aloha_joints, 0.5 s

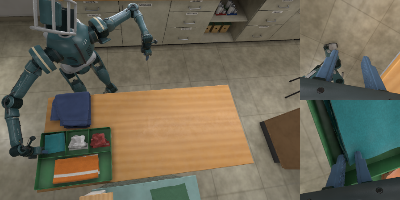R joints 36 67 -38 54 -90 77 8, 436 -589 32, 14 22 -97, 51 82 26, 19. L joints 97 100 -97 121 -91 90 -88, 307 447 175, 1 0 -100, 94 -34 1, 44. Torso joints 412. Base. Camera 938 -159 1323, -25 30 -92, 64 76 8
[1.701, 1.737, -1.699, 2.107, -1.589, 1.577, -1.542, 0.40, 0.630, 1.175, -0.657, 0.940, -1.573, 1.351, 0.137, 0.17, 0.412, 0.000, 0.000, 0.000]

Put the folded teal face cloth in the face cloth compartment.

[1.701, 1.736, -1.699, 2.107, -1.589, 1.577, -1.542, 0.40, 0.657, 1.209, -0.649, 0.958, -1.564, 1.405, 0.145, 0.17, 0.412, 0.000, 0.000, 0.000]
